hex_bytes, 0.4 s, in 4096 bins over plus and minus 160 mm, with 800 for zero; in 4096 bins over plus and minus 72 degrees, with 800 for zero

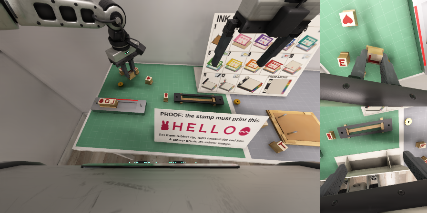R 202 173 241, 0 100 0, 100 0 0, 110. L -137 335 381, 0 100 0, -65 0 -76, 25. Base. Head 0 59. Camera 418, 0 86 52, 100 0 0

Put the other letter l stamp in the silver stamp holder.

80080080080080080000086188F7ED7FD8029AED07800800800800800
